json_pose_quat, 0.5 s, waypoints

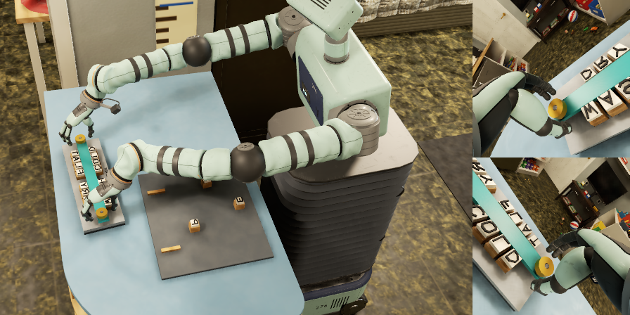R 766 -145 55, 0 0 -100, 97 25 0, 50, tips 13 8 104, 20 71 105, 5 71 105. L 740 143 55, 0 0 -100, -97 -23 0, 51, tips 13 -8 104, 20 -71 105, 5 -72 105. Base. Camera 764 1157 1308, -25 -65 -72, -96 28 8
{"right": {"position": [0.766, -0.145, 0.055], "rotation": [0.002, -0.611, -0.792, 0.000], "gripper": 0.050, "thumb": [0.013, 0.008, 0.104], "index": [0.020, 0.071, 0.105], "middle": [0.005, 0.071, 0.105]}, "left": {"position": [0.740, 0.143, 0.055], "rotation": [0.000, 0.785, -0.620, -0.001], "gripper": 0.051, "thumb": [0.013, -0.008, 0.104], "index": [0.020, -0.071, 0.105], "middle": [0.005, -0.072, 0.105]}, "base": [0.000, 0.000, 0.000]}

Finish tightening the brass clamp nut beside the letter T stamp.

{"right": {"rotation": [0.003, -0.611, -0.792, 0.000], "gripper": 0.038, "thumb": [0.013, 0.015, 0.104], "index": [0.020, 0.063, 0.105], "middle": [0.005, 0.064, 0.105]}, "left": {"gripper": 0.038, "thumb": [0.013, -0.014, 0.104], "index": [0.020, -0.064, 0.105], "middle": [0.005, -0.064, 0.105]}}
